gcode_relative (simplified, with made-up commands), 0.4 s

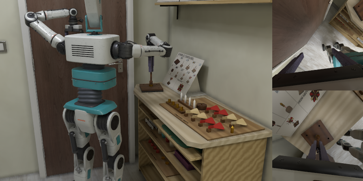R 536 -192 1006, 0 0 -100, -98 22 0, 12. L 262 326 1198, 0 0 -100, 0 -100 0, 128. Base. Camera -1441 -1078 1492, 85 44 -29, 46 -89 -1

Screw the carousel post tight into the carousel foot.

T1 G91 G1 X0.0 Y0.0 Z0.0 A0.0 B0.0 C-0.5 S23.6
